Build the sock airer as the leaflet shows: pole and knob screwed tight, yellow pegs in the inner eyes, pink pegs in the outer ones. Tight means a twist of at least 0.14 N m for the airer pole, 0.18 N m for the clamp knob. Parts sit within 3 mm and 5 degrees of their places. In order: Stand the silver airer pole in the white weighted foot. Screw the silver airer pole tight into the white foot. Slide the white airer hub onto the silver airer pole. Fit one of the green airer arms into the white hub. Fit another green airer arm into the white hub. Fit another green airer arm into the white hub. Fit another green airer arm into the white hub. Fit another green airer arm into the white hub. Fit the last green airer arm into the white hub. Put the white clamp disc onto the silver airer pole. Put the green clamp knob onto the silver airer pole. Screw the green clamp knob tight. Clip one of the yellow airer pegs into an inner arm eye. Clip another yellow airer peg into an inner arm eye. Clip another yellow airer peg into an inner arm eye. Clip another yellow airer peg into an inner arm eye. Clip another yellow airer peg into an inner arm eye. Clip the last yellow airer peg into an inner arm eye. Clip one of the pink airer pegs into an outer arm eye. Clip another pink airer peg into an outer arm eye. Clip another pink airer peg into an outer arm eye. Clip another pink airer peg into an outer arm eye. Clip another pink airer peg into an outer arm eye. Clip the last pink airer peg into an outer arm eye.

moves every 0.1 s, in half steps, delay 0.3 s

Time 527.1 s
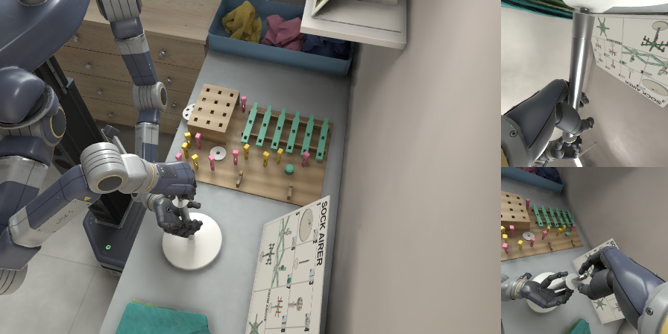C559 R462693350499600500590501543006t508531625i523560626m507544574r490541565l478540559e382678300 L469728350575434494495485599030t515475624i521431625m504431625r487431622l473428609e425732453

Rt510511498i494488496
Rt510506499i496492498
hold
Rt510507498i497492496
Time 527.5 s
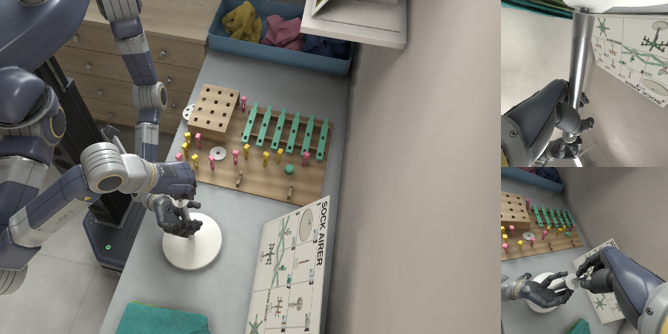C559 R462693350499600500590501543000t507539625i525552625m507544574r490541565l478540559e382678300 L469728350575434494495485599030t515475624i521431625m504431625r487431622l473428609e425732453

Ri496492496
Rt511508497
Rt511509497i496491496
Rt511510496
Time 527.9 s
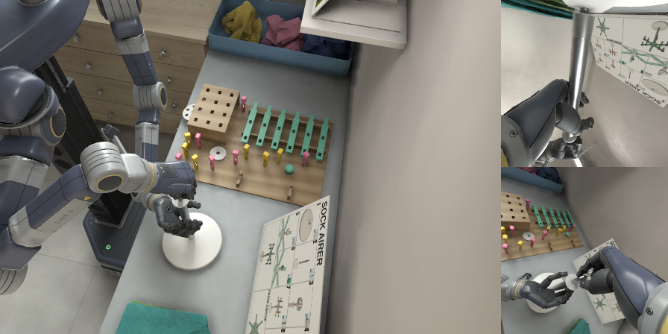C559 R462693350499600500590501543000t507538625i523553626m507544574r490541565l478540559e382678300 L469728350575434494495485599030t515475624i521431625m504431625r487431622l473428609e425732453

Rt511511496
hold
Rt505497500i499503500
Rt504494500i499506500
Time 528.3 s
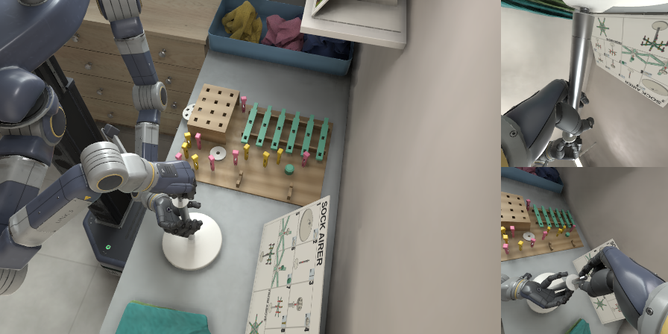C559 R462693350499600500590501543000t510535624i517555626m507544574r490541565l478540559e382678300 L469728350575434494495485599030t515475624i521431625m504431625r487431622l473428609e425732453

Rt502494500
R499504502t496497500i503503500
Rt491501500i508499500
Rt488505500i510496500
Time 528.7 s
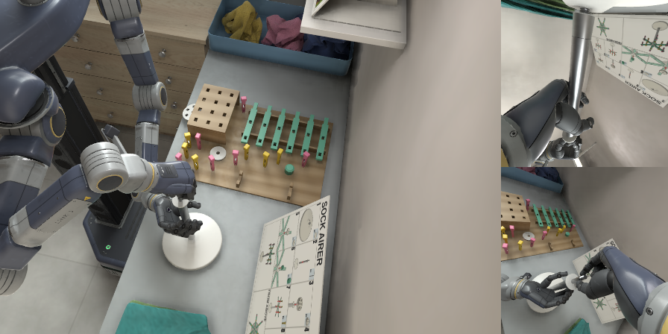C559 R462693350499600500590501543005t516531624i516559626m507544574r490541565l478540559e382678300 L469728350575434494495485599030t515475624i521431625m504431625r487431622l473428609e425732453

Rt492507500i508494500
Rt498508500i502493499
Rt506510499i497490497
Rt510511498i494487496
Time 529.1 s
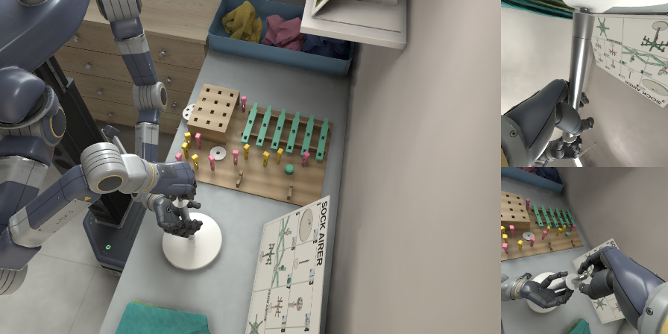C559 R462693350499600500590501543004t505532624i525559626m507544574r490541565l478540559e382679300 L469728350575434494495485599030t515475624i521431625m504431625r487431622l473428609e425732453

Rt511506500i496492498
Rt510506499
Ri497493497
Rt510507498i496492496
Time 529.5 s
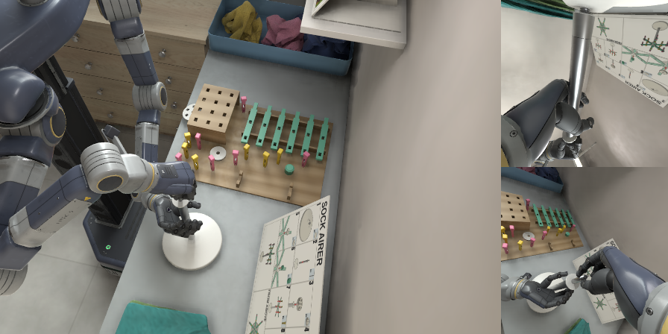C559 R462693350499600500590501543000t507539624i524552625m507544574r490541565l478540559e382679300 L469728350575434494495485599030t515475624i521431625m504431625r487431622l473428609e425732453

Rt511508497i496492496
Ri496491496
hold
Rt511511497i498490496
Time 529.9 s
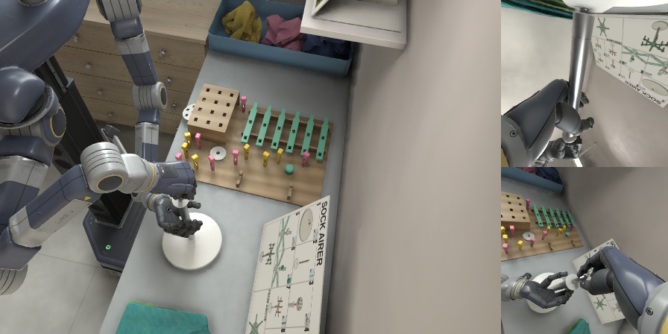C559 R462693350499600500590501543000t507538624i522553626m507544574r490541565l478540559e382678300 L469728350575434494495485599030t515475624i521431625m504431625r487431622l473428609e425732453

Rt511512496
Rt507498500i498502500
Rt506495500i498505500
Rt505494500i499505500
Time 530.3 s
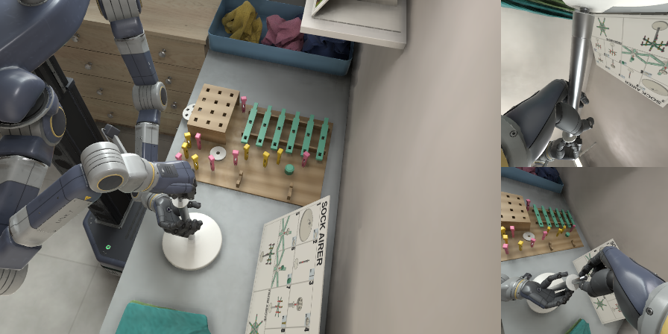C559 R462693350499600500590501543000t510535624i517555626m507544574r490541565l478540559e382678300 L469728350575434494495485599030t515475624i521431625m504431625r487431622l473428609e425732453

Rt499496500i501504500
Rt493499500i506501500
Rt489504500i510497500
Rt489506500i510495500
